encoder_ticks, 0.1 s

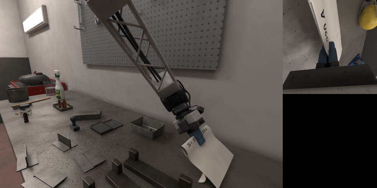R joints 3 7 25 103 -50 57 32, 752 -165 972, -3 -64 -77, -3 -77 64, 2. Camera 266 -311 1266, 72 65 -24, 67 -74 0
2087,2127,2330,3219,1478,2695,2407,2

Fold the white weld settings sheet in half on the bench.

2066,2141,2355,3216,1396,2729,2491,0
